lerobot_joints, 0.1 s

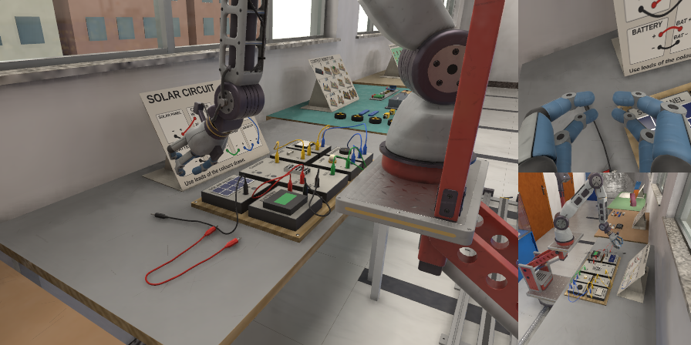R joints -26 39 136 -145 41 -80, 743 142 129, 70 -7 -71, -27 -95 -16, 22, tips 18 -20 130, 18 18 128, -18 18 146, -18 -18 146. Torso joints 496. Base. Camera 131 768 451, 50 -78 -37, -84 -54 -1
{"j1.pos": -25.9, "j2.pos": 39.2, "j3.pos": 136.2, "j4.pos": -145.3, "j5.pos": 40.9, "j6.pos": -80.3, "grip.pos": 17, "thumb_x.pos": 18.4, "thumb_y.pos": -19.8, "thumb_z.pos": 130.5, "index_x.pos": 18.4, "index_y.pos": 18.3, "index_z.pos": 128.1, "middle_x.pos": -18.4, "middle_y.pos": 18.2, "middle_z.pos": 146.3, "ring_x.pos": -18.4, "ring_y.pos": -18.3, "ring_z.pos": 146.2, "t1.pos": 495.8, "forward.pos": 0.0, "left.pos": 0.0, "turn_left.pos": 0.0}

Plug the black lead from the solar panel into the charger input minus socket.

{"j1.pos": -27.4, "j2.pos": 44.3, "j3.pos": 135.3, "j4.pos": -150.1, "j5.pos": 50.4, "j6.pos": -81.7, "grip.pos": 18, "thumb_x.pos": 18.4, "thumb_y.pos": -20.5, "thumb_z.pos": 130.3, "index_x.pos": 18.4, "index_y.pos": 17.4, "index_z.pos": 127.9, "middle_x.pos": -18.4, "middle_y.pos": 18.9, "middle_z.pos": 146.2, "ring_x.pos": -18.4, "ring_y.pos": -18.6, "ring_z.pos": 146.3, "t1.pos": 495.8, "forward.pos": 0.0, "left.pos": 0.0, "turn_left.pos": 0.0}
